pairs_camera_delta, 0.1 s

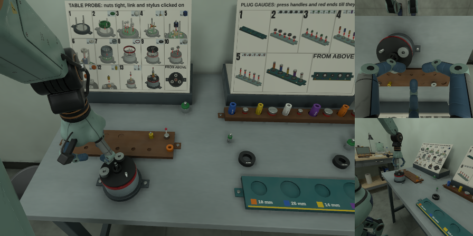R -205 93 579, 2 69 72, -84 -38 39, 37, tips 0 -27 132, 23 13 132, -23 13 133. Base. Camera 1467, -2 -69 -72

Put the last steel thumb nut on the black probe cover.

position x=-24 y=-24 z=+40 rotation rx=+0.2 ry=+0.2 rz=+0.3 grip=+1 thumb thumb_x=+0 thumb_y=+0 thumb_z=+0 index index_x=+0 index_y=+0 index_z=+0 middle middle_x=+0 middle_y=+0 middle_z=+0
